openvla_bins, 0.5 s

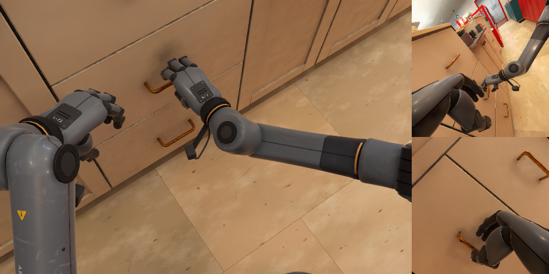R -70 -117 998, -37 -18 91, -42 -84 -33, 29, tips 17 24 123, 26 71 125, 6 70 124, -15 70 121. L -167 -1 722, 6 29 96, -46 86 -23, 43, tips 17 -17 124, 26 -77 125, 6 -77 125, -15 -77 121. Camera 1464, 1 -41 -91

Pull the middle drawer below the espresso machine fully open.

117 122 154 128 128 128 42 128 131 128 128 124 128 128 123 128 129 121 128 128 128 128 128 128 128 115 128 128 128 128 128 128 128 128 128 128 128 128
